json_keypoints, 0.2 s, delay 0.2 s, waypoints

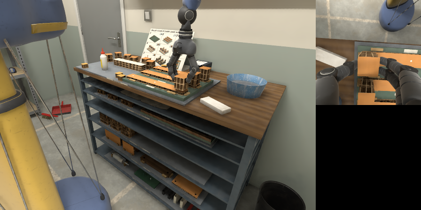R 329 -623 994, 0 1 -100, 39 92 1, 50, tips 0 -37 176, 15 36 178, -15 36 178. Base. Camera -487 -734 1267, 85 24 -46, 28 -96 1
{"arm": {"points": [329.0, -624.0, 1114.1, 315.0, -655.2, 993.8, 342.7, -590.4, 994.4], "thumb": [0.0, -36.8, 176.3], "index": [15.2, 36.1, 177.8], "middle": [-15.2, 36.1, 177.6]}, "base": [0.0, 0.0, 0.000]}

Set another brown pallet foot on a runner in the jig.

{"arm": {"points": [327.7, -622.8, 1100.7, 317.2, -647.2, 980.4, 338.4, -596.3, 980.9], "thumb": [0.0, -20.3, 172.3], "index": [15.2, 21.6, 174.8], "middle": [-15.2, 23.6, 174.7]}, "base": [0.1, 0.0, 0.000]}
